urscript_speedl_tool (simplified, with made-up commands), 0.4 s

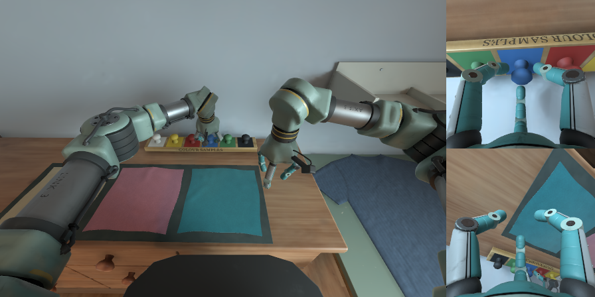R 144 402 331, 0 100 0, -100 0 1, 53, tips 0 -35 146, 30 17 146, -30 17 146. L -58 469 607, 1 91 41, -90 19 -40, 46, tips 0 32 146, 26 -14 146, -27 -15 146. Base. Head 0 41. Camera 1402, 0 66 75, 100 0 0

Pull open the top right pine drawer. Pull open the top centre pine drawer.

right: speedl(in_tool([0.000, 0.000, 0.000, 0.00, 0.00, 0.00]), a=5)
right: rq_move(160)
right: set_thumb([0.000, 0.000, 0.000])
right: set_index([0.000, 0.000, 0.000])
right: set_middle([0.000, 0.000, 0.000])
left: speedl(in_tool([-0.001, 0.000, -0.011, 0.00, 0.00, 0.00]), a=5)
left: rq_move(162)
left: set_thumb([0.000, 0.004, 0.003])
left: set_index([0.001, -0.003, 0.000])
left: set_middle([0.000, 0.000, 0.000])
set_base([0.000, 0.000, 0.000])
set_head([0.00, 0.00])
